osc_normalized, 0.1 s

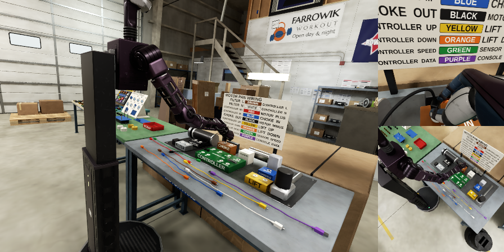R 642 -204 103, 35 53 -78, 88 -47 8, 2, tips 13 28 104, 13 49 105, 6 38 52, -8 36 47, -18 35 43. Base. Camera -332 -933 463, 64 73 -24, 77 -64 8

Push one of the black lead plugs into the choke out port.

[0.001, 0.000, -0.008, 0.000, 0.000, 0.000, 1.00, 0.000, 0.000, 0.000, 0.000, 0.000, 0.000, 0.000, 0.000, 0.000, 0.000, 0.000, 0.000, 0.000, 0.000, 0.000, 0.000, 0.000, 0.000]
